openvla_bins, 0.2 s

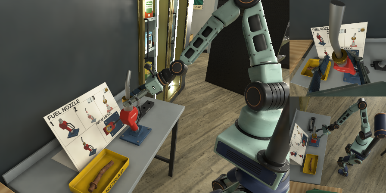R -76 11 913, -80 47 37, 12 -48 87, 73. Camera 720, 0 -88 -47

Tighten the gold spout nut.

128 127 128 128 86 106 134
